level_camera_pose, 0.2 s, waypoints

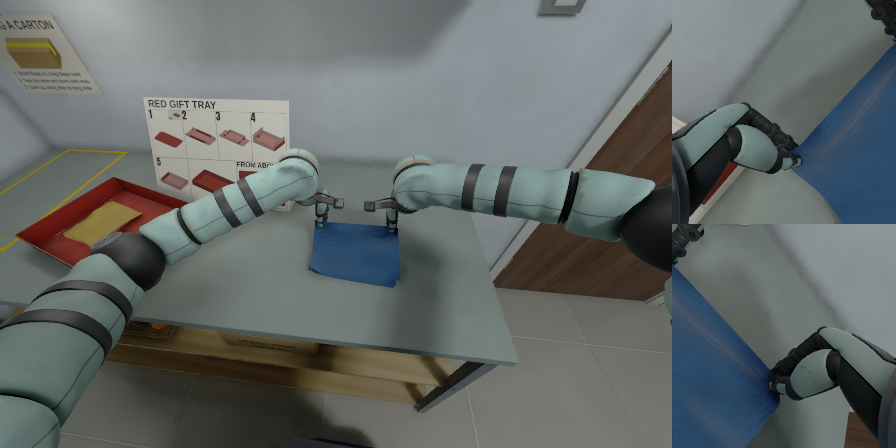R 121 461 419, -1 99 -14, 6 14 99, 0, tips 12 31 104, 17 41 105, 4 40 104. L -47 459 442, -2 99 -14, -20 -14 -97, 0, tips 13 -29 106, 19 -41 105, 7 -42 106. Base. Head 8 36. Camera 1313, -2 73 68, 100 3 0
R530615355499599486506514599000t500500500i500500500m500500500 L488615360498599486480486403000t500500500i500500500m500500500 B500500500 E500500

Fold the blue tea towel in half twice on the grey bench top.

R529603348498599484506516599000t503518492i499486494m500495497 L487603353499600490480490403000t502477491i497513494m497507496 E498500
